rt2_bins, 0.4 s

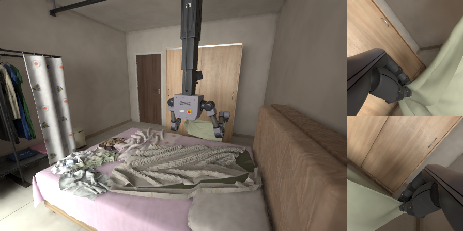R 553 -302 798, 34 8 -94, 91 20 35, 0, tips 11 41 124, 21 50 125, 5 53 126, -11 47 122, -28 48 109. L 498 200 791, 32 -14 -94, -85 40 -35, 0, tips 12 -39 125, 21 -51 126, 5 -54 128, -11 -47 122, -28 -48 109. Base. Camera -1448 -639 1380, 84 48 -25, 50 -87 1

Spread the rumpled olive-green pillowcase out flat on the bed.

0 86 120 78 124 145 131 255 128 128 128 128 128 128 128 128 128 128 128 128 128 128 128 90 122 76 136 143 110 254 128 128 128 128 128 128 128 128 128 128 128 128 128 128 128 128 128 128
